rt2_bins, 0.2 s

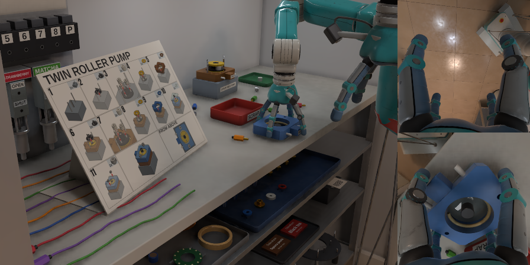R 344 -287 22, -1 0 -100, 69 -72 0, 126, tips 0 -70 124, 71 0 124, 0 71 125, -72 0 124. L 418 280 265, 0 0 -100, 0 -100 0, 126, tips 0 73 123, 73 0 123, 0 -73 123, -73 0 123. Base. Camera 808 845 484, -18 -91 -37, -98 19 1

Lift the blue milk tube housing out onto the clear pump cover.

0 128 128 128 128 128 128 5 128 128 128 127 128 128 128 127 127 128 128 128 128 128 128 128 128 128 0 128 128 128 128 128 128 128 128 128 128 128 128 128 128 128
